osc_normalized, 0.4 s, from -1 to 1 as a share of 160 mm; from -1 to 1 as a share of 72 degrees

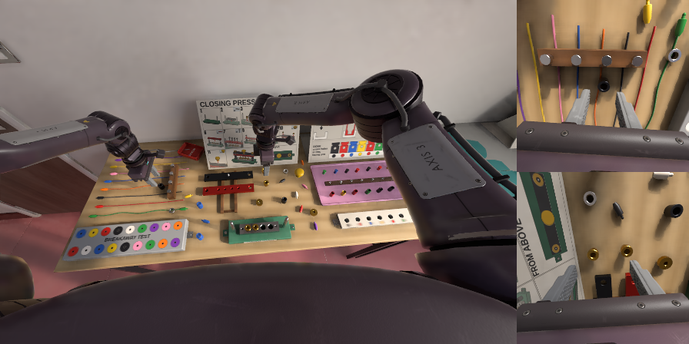R 564 -40 91, -1 0 -100, -100 -7 1, 77. L 519 411 69, 0 0 -100, -100 -6 0, 38. Base. Head -2 56. Camera 128 0 694, 55 -2 -83, -3 -100 0

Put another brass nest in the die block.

[0.095, -0.003, -0.093, -0.002, -0.002, 0.000, 0.29, 0.000, 0.000, 0.001, 0.000, 0.000, 0.000, 0.32, 0.000, 0.000, 0.000, 0.000, 0.000]
